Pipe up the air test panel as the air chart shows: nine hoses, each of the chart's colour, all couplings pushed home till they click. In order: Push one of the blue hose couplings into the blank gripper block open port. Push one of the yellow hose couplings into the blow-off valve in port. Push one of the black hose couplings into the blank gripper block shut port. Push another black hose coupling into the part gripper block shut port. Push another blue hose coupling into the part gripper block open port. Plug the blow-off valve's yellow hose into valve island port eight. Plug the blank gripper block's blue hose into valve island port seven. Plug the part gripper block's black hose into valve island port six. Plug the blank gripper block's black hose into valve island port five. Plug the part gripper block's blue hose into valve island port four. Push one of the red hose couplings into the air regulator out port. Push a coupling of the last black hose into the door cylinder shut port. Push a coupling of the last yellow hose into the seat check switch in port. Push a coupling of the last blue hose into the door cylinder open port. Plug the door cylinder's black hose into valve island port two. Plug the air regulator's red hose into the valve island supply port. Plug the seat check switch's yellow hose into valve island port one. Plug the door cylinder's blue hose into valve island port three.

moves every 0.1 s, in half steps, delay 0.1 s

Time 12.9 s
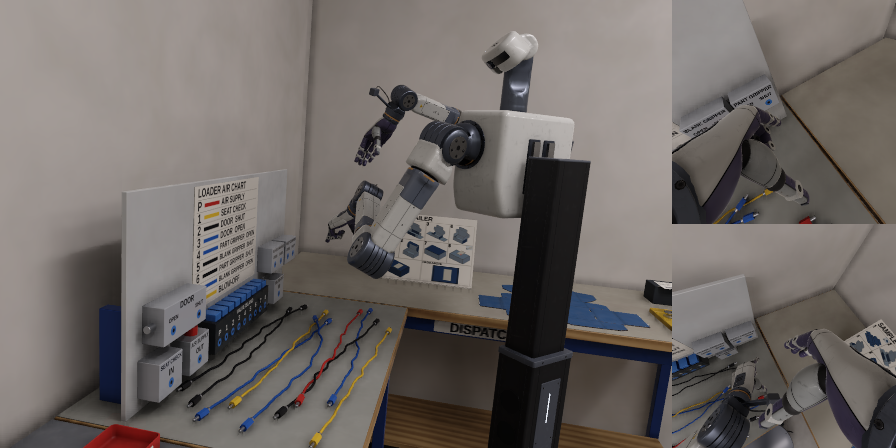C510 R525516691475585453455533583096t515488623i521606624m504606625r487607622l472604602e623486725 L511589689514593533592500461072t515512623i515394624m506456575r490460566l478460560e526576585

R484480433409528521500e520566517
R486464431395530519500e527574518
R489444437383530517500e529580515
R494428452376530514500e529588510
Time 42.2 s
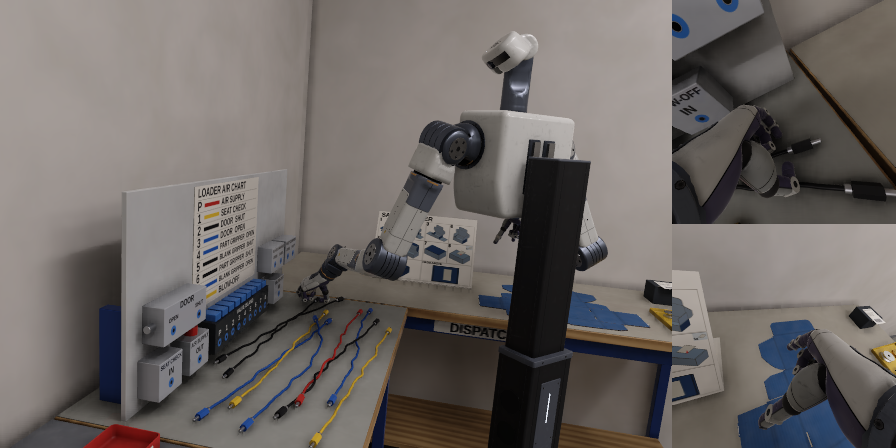C510 R668589750477593528578500562072t515488623i515605624m506543574r490540566l478539560e699578656 L489644693511596526597495477023t516479606i517427608m507457575r490460565l479461559e536581597

L504470498492500466500
L509444489496498480500
L515422474500494494500e489498461
L518428434503484505500
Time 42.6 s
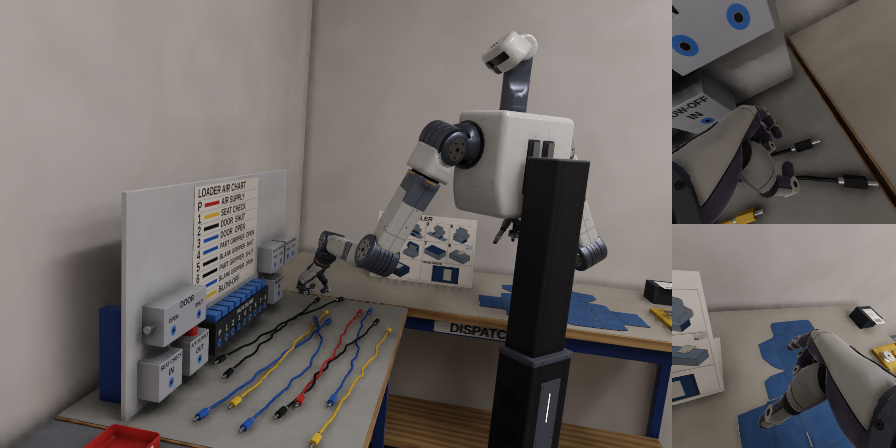C510 R667589750477593528578500562072t515488623i515605624m506543574r490540566l478539560e699578656 L491635692528593522595477479023t516479606i517427608m507457575r490460566l479461559e531579598

L516452394506474511500
L513476370508468515500
L510488368508466518500
L510496368505466518500
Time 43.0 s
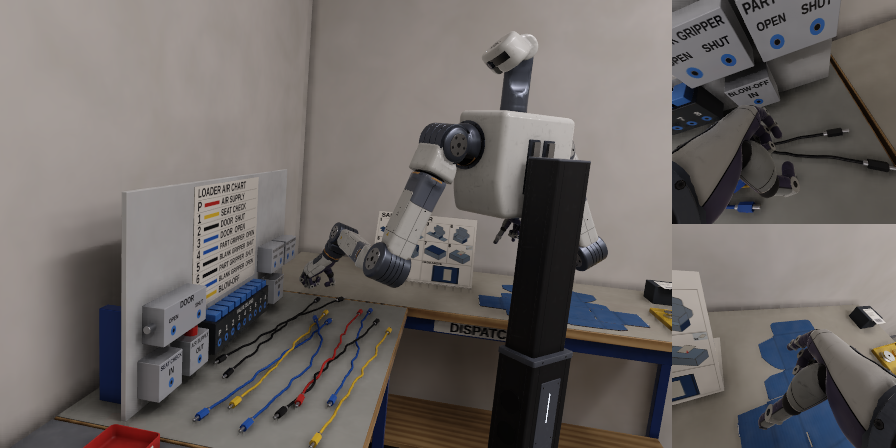C510 R667589750477593528578500562072t515488623i515605624m506543574r490540566l478539560e699578656 L493626672516594530599485495023t516479606i517427608m507457575r490460566l479461559e536581579

L510500370504466520500e570488394
L511520379503468518500e571484410
L509544393502472515500e569484430
L504560432502482510500e550492464
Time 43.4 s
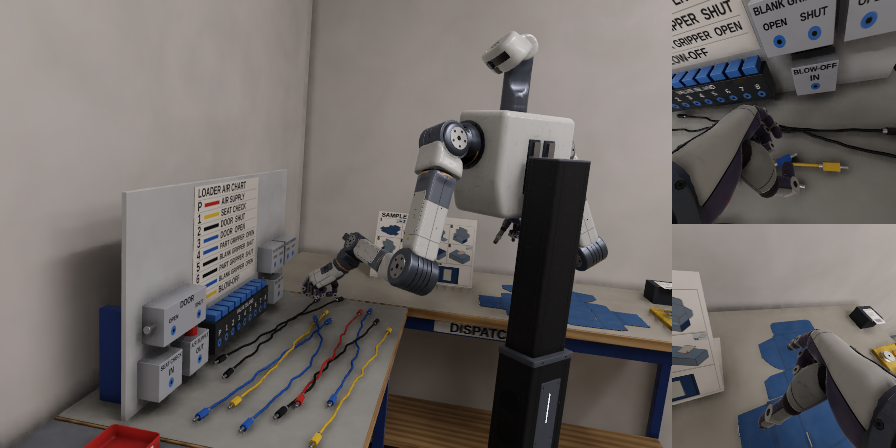C510 R668589750477593528578500562072t515488623i515605624m506543574r490540566l478539560e699578656 L494628647497594535599497517023t516479606i517427608m507457575r490460566l479461559e549579558

L501558472
L498536496
L499514502
hold
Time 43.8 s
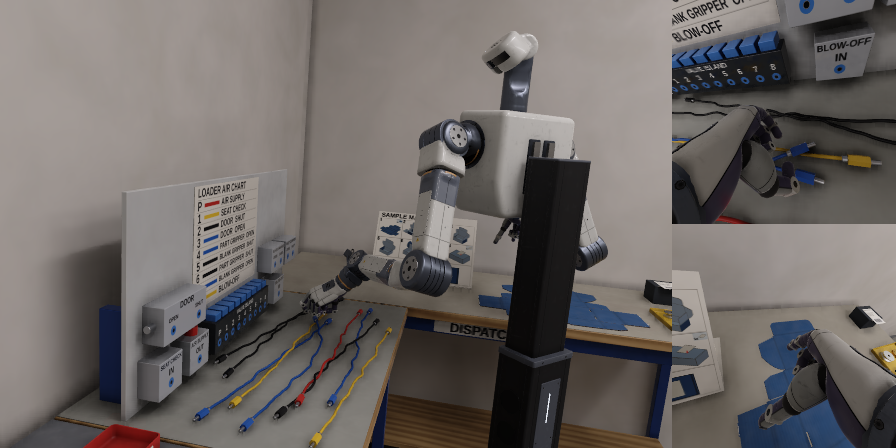C510 R667589750477593528578500562072t515488623i515605624m506543574r490540566l478539560e699578656 L494637641492593535598500522023t516479606i517427608m507457575r490460566l479461559e556578554

hold
hold
hold
hold
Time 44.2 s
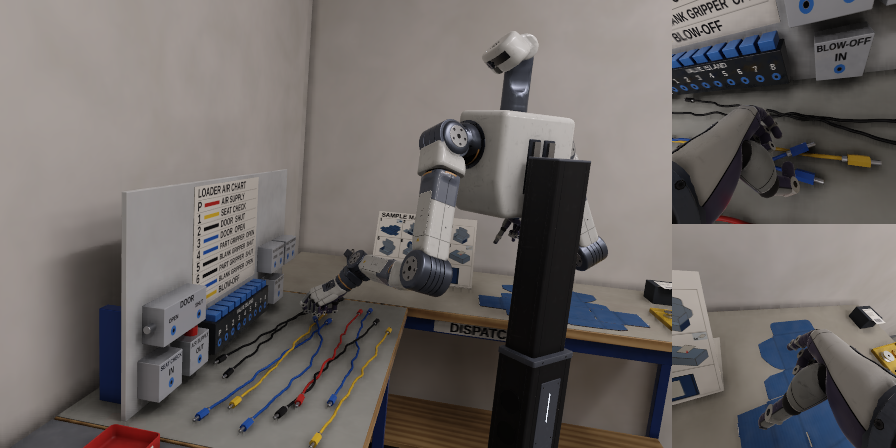C510 R668589750477593528578500562072t515488623i515605624m506543574r490540566l478539560e699578656 L494637641492593535598500522023t516479606i517427608m507457575r490460566l479461559e556578554

hold
hold
hold
hold
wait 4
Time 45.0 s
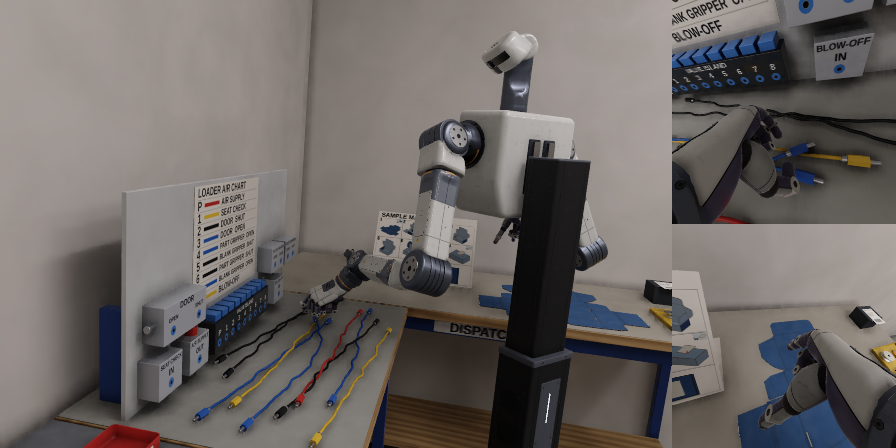C510 R667589750477593528578500562072t515488623i515605624m506543574r490540566l478539560e699578656 L494637641492593535598500522023t516479606i517427608m507457575r490460566l479461559e556578554

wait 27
L500502500t500499500i500501500
L496514499501504496500t501495500i500505500
L493526499501508490500
L490534499501508490500i501505500
L493536502501506493500t500498500i501505500
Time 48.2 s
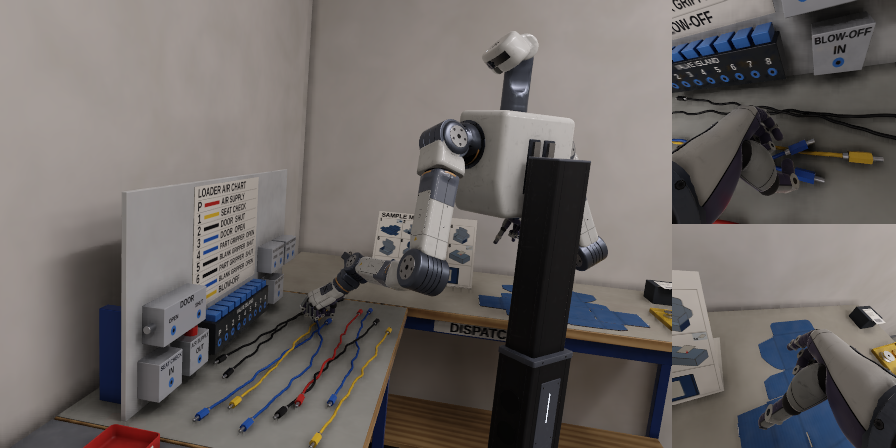C510 R668589750477593528578500562072t515488623i515605624m506543574r490540566l478539560e699578656 L493641641498593536598495518016t517475606i517432608m507457575r490460566l479461559e553578554

L497532500501502496500i501505500
L500524500t500498500i500503500
L503512500t501497500
L503512500t501496500
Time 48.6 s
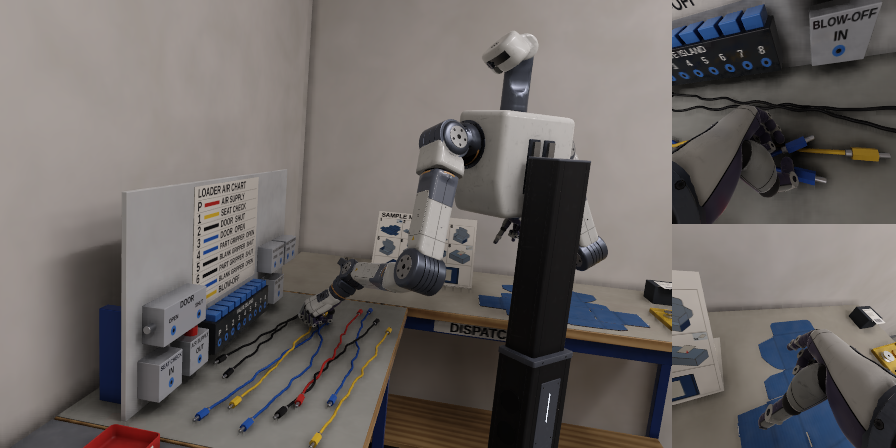C510 R668589750477593528578500562072t515488623i515605624m506543574r490540566l478539560e699578656 L493645641500593537598493517012t517473606i518436608m507457575r490460566l479461559e553578555

Lt500498499i501504498m500500499
Lt501493497i502509496m500500497r500500497l500500498
Lt500489496i502512495l501500497
Lt500500501i499496502m500500501r500500501l500500501
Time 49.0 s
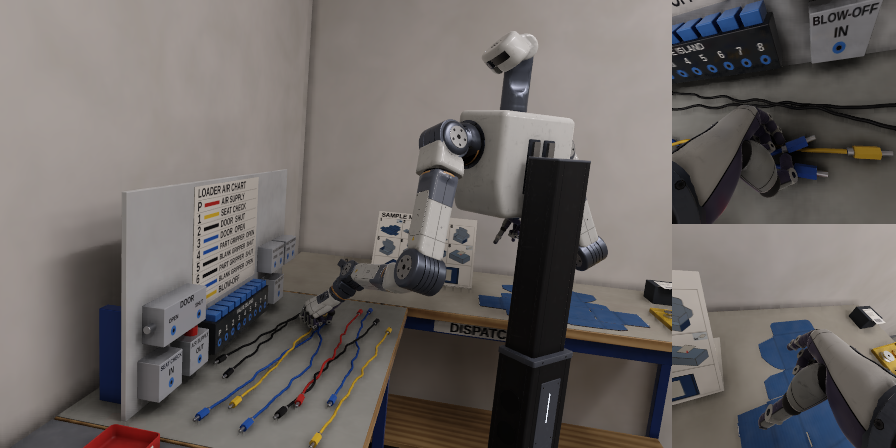C510 R667589750477593528578500562072t515488623i515605624m506543574r490540566l478539560e699578656 L493646641501593537598493517003t518468604i519443605m507457573r490460564l478461558e553578555

Lt499504503r500500502l500500502
Lt499506503i498490504r500500502l500500502
Lt499505503i498491504r500500501
Li498492504
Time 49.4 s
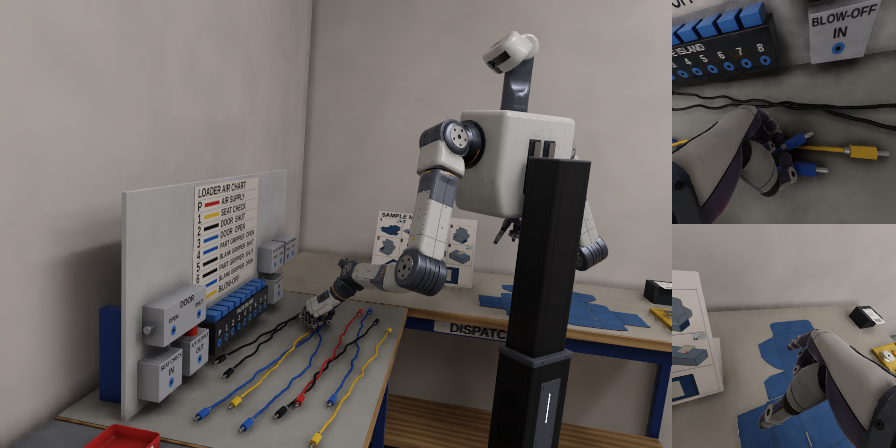C510 R668589750477593528578500562072t515488623i515605624m506543574r490540566l478539560e699578656 L493646641500593537598493517006t518469606i518440606m507457574r490460565l478461559e553578555

Li498492504
Lt500497500i500500503
Lt500495500i500502502
Lt500495499i500503501
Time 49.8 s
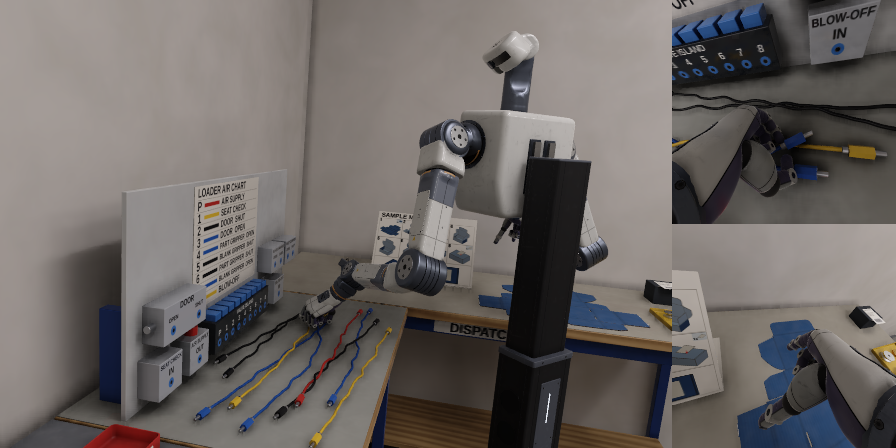C510 R668589750477593528578500562072t515488623i515605624m506543574r490540566l478539560e699578656 L493646641500593537598494517006t518469607i518439607m507457574r490460566l479461560e553578555

Lt500496499i500504501
Li500504501
Lt500498500i500499501
Lt500500499i500501500
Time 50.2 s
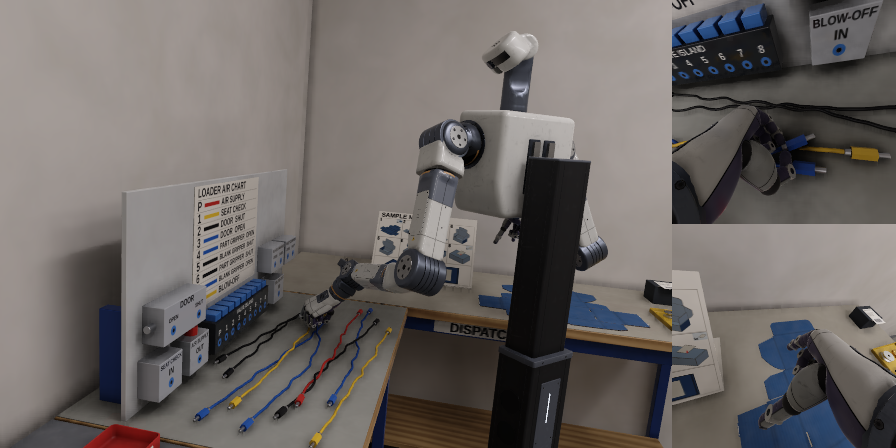C510 R668589750477593528578500562072t515488623i515605624m506543574r490540566l478539560e699578656 L493646641500593537598494517000t518465606i519443607m507457574r490460566l479461560e553578555

Lt501492495i502508496m500500498r500500498l500500498
Lt499498500i500502501m499500500r500500501l501500500
Lt499502501i500503502r500500501
Lt500494497i500505498m500500499r500500499l501500500
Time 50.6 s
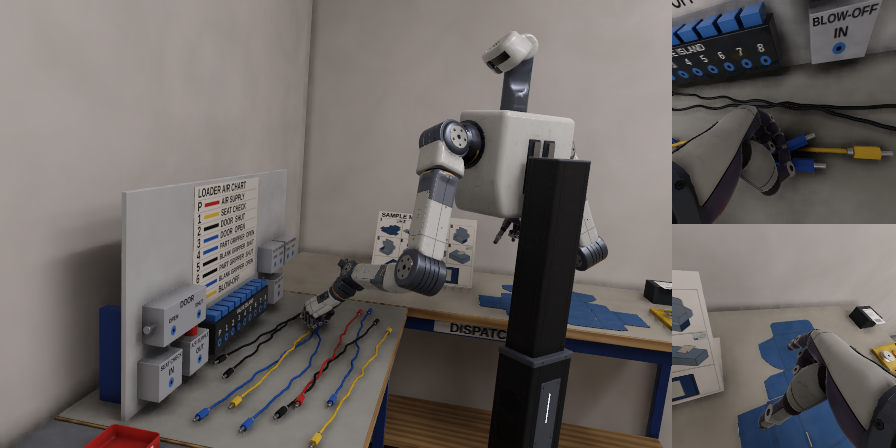C510 R668589750477593528578500562072t515488623i515605624m506543574r490540566l478539560e699578656 L493646641500593536598493517000t518463605i519445606m506457574r490460566l479461559e553578555

Lt502483490i503514491m500500497r500500497l500500498
Lt503475484i505520485m500500497
Lt503478485m500500497r500500497l501500497
Lt502481488i504517489m500500497r500500497
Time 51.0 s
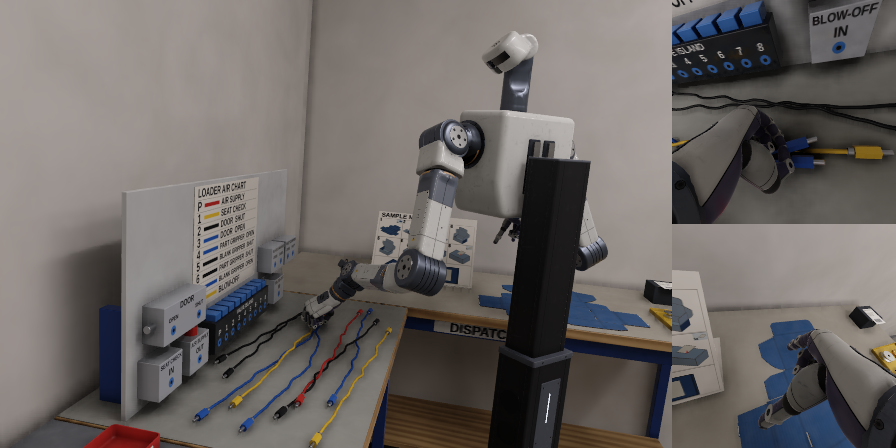C510 R667589750477593528578500562072t515488623i515605624m506543574r490540566l478539560e699578656 L493646641500593536598493517000t520458603i520448604m506457571r490460563l479461557e553578555

Lt501486491i503514492m500500497r500500497l501499498
Lt501484490i503515491m500500497r500500497l500500498
L500500500t502481487i504518488m500500497l500500498
Lt502480485i504519487m500500497r500499497l500500498
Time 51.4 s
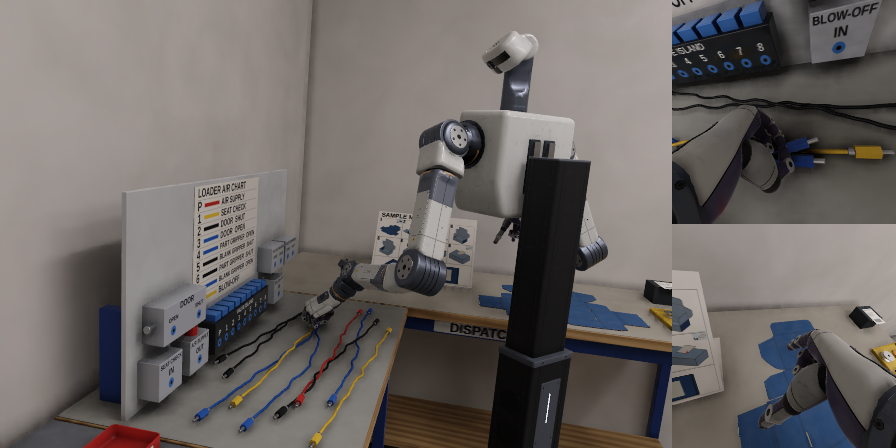C510 R668589750477593528578500562072t515488623i515605624m506543574r490540566l478539560e699578656 L493646641500593536598493517000t520458604i520448605m506457567r490460560l479461554e553578555

L500494500m500500497l500499498
L500486500t502479485m500499498
L498474499r499499498l500499499
L498468499m500499499l500499499e489492485
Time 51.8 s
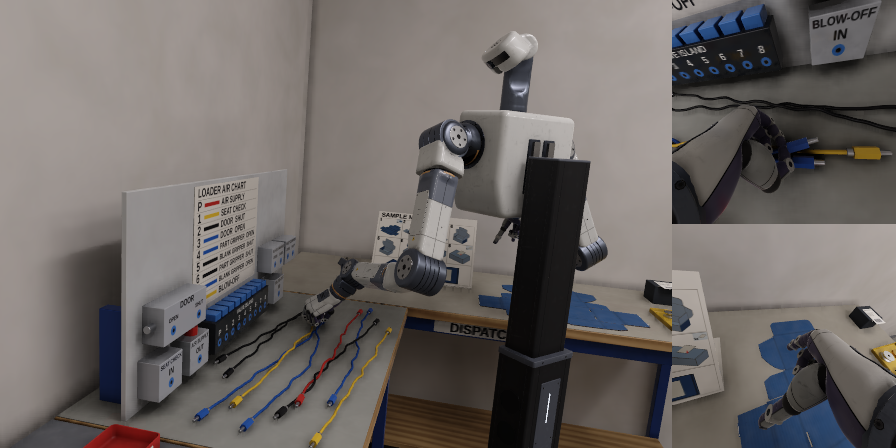C510 R667589750477593528578500562072t515488623i515605624m506543574r490540566l478539560e699578656 L493645641500593536598493517000t520458604i520449605m506456563r490459557l479460552e553578555

L498458499i504520486m500499499r500499499
L501454498r500498499l500499499
L500464500
L500484500t502478484
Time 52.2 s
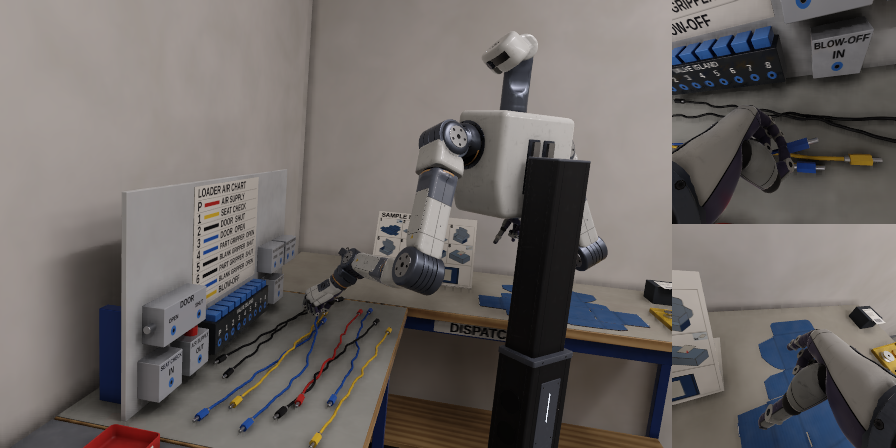C510 R667589750477593528578500562072t515488623i515605624m506543574r490540566l478539560e699578656 L493636641500593536598493517000t520458605i520449606m506455562r490457556l478458551e551576552

L500498500
hold
hold
hold
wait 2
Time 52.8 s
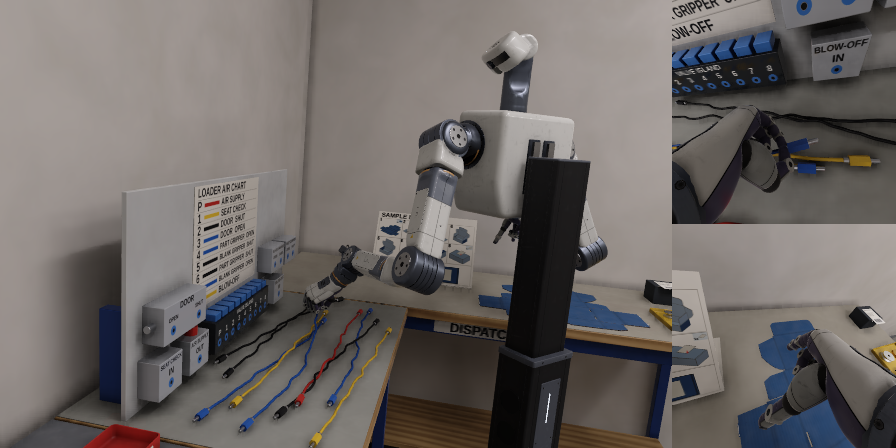C510 R667589750477593528578500562072t515488623i515605624m506543574r490540566l478539560e699578656 L493635641500593536598493517000t520458605i520449606m506455562r490457556l478458551e551576552

hold
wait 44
L500466500
L496434502500494497500
L486414509502472491500e490510526
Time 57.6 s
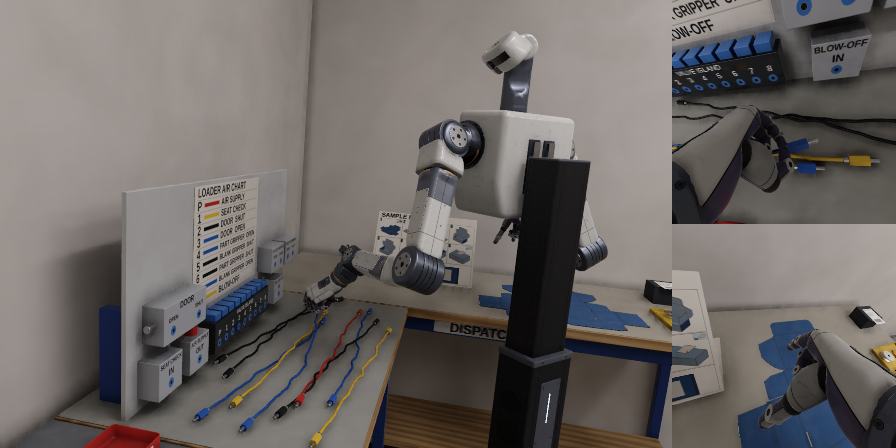C510 R667589750477593528578500562072t515488623i515605624m506543574r490540566l478539560e699578656 L493631641500593536598493518000t519458605i520449606m506455562r490457556l478458551e551576551

L478420518503450484500e494530567
L473436524506438481500e500540596
L471456527507432480500e504540610
L471470527512430481500e505532616
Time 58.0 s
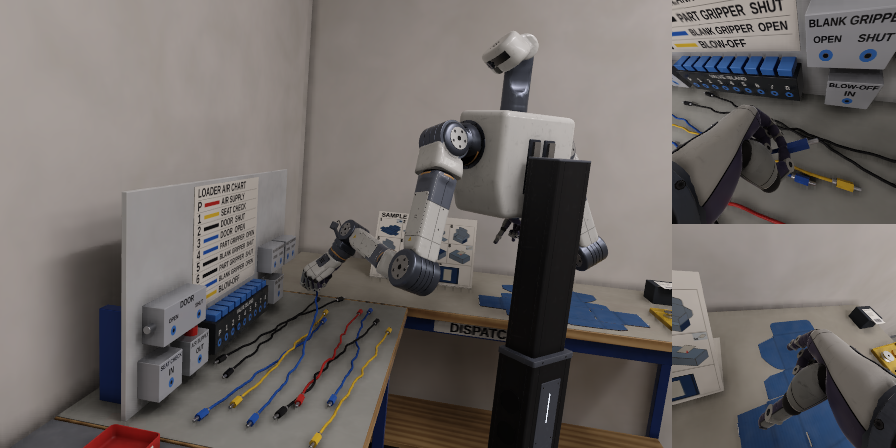C510 R668589750477593528578500562072t515488623i515605624m506543574r490540566l478539560e699578656 L489618643498592539589484543000t519458605i520449606m506455562r490457556l478458551e550580561

L473472527513430482500i505520485e499522611
L475472526515430483500e479510593
L472472526516432485500e461498578
L464474529518432489500i505520485e455492569
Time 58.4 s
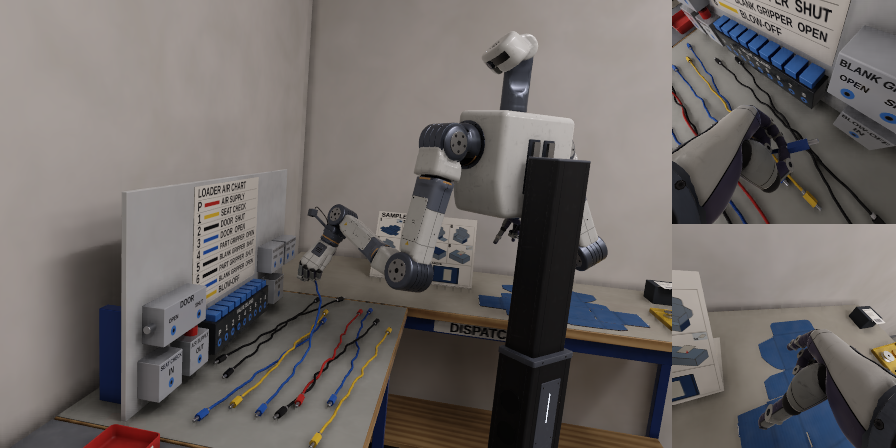C510 R668589750477593528578500562072t515488623i515605624m506543574r490540566l478539560e699578656 L484612649489589544556469577000t519458605i519449606m506455562r490457556l478458551e550585582

L455478530518436492500e450486563
L452490524512456495500e456486547
L457504515505478497500e469488529
L475508507
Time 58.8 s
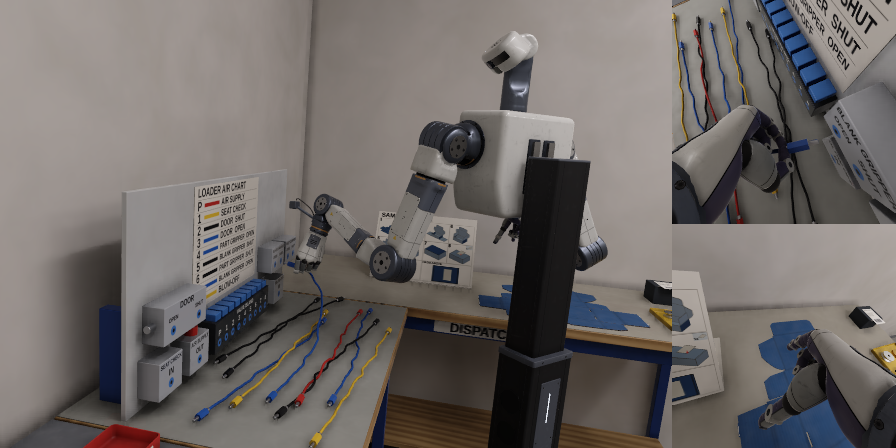C510 R667589750477593528578500562072t515488623i515605624m506543574r490540566l478539560e699578656 L475607655476585547519457588000t519458605i519449606m506455562r490457556l478458551e541583595

hold
Lt503478483
hold
hold
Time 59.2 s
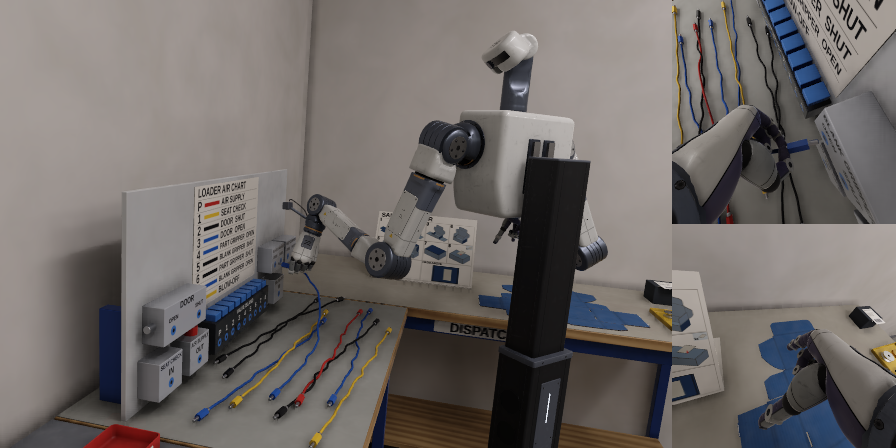C510 R667589750477593528578500562072t515488623i515605624m506543574r490540566l478539560e699578656 L472608656475585546516456589000t519458605i519449606m506455562r490457556l478458551e539582597

hold
hold
hold
hold
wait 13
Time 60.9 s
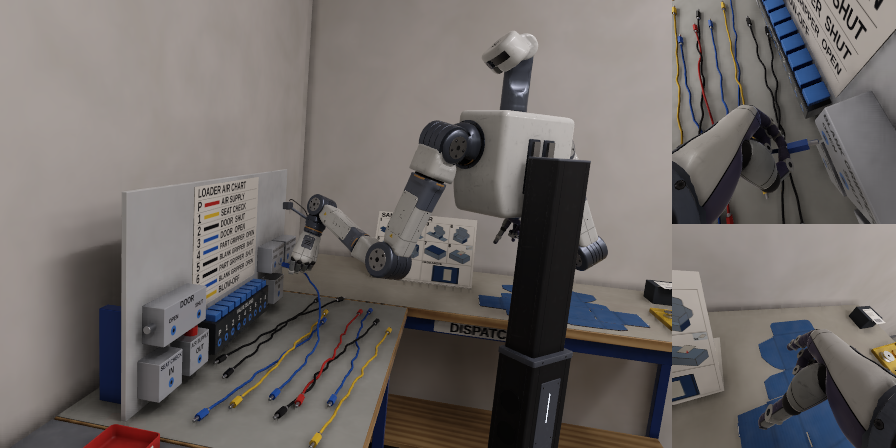C510 R667589750477593528578500562072t515488623i515605624m506543574r490540566l478539560e699578656 L472608656475585546516456589000t519458605i519449606m506455562r490457556l478458551e539582596

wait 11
L496506499
L491512498
L491510498
L493504499
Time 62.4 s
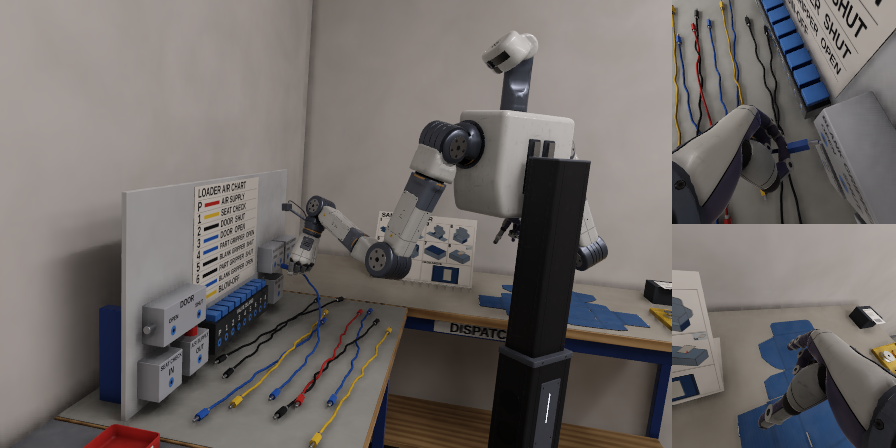C510 R667589750477593528578500562072t515488623i515605624m506543574r490540566l478539560e699578656 L471610655475585546516456589000t519458605i519449606m506455562r490457556l478458551e539582596

L493498502
L492498503
L492498503
L492498503
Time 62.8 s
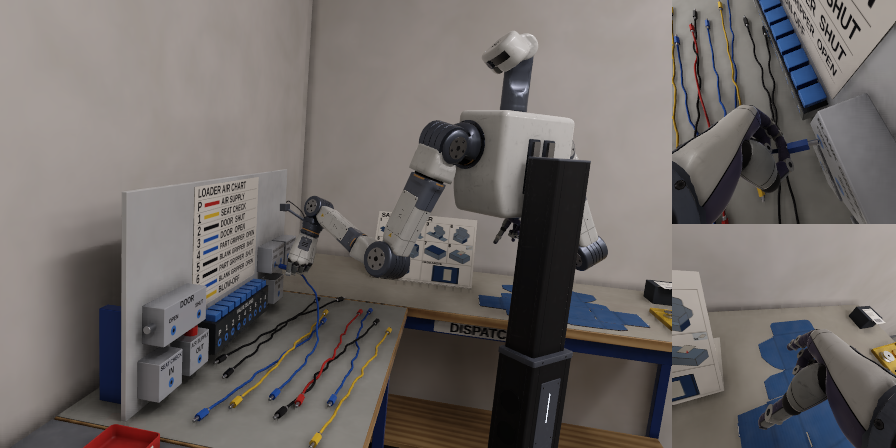C510 R667589750477593528578500562072t515488623i515605624m506543574r490540566l478539560e699578656 L469610656475585546516456589000t519458605i519449606m506455562r490457556l478458551e538581597

L490494505
L492492506
hold
L495498503
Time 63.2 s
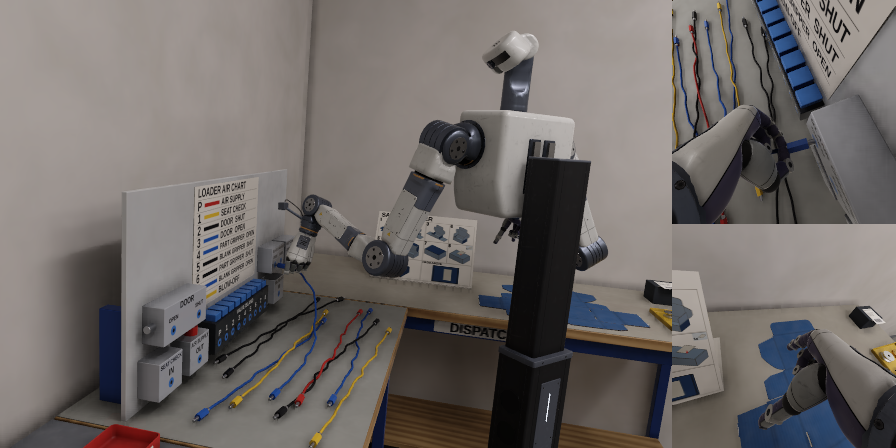C510 R668589750477593528578500562072t515488623i515605624m506543574r490540566l478539560e699578656 L468609657475585546516456589000t519458605i519449606m506455562r490457556l478458551e537581598

hold
hold
L496498502
hold
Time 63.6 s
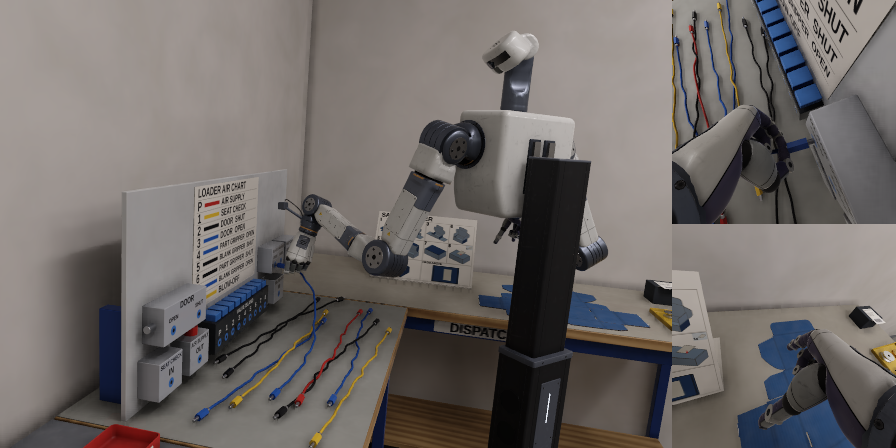C510 R668589750477593528578500562072t515488623i515605624m506543574r490540566l478539560e699578656 L468609657475585546516456589000t519458605i519449606m506455562r490457556l478458551e537581598

hold
hold
hold
hold
L493496505
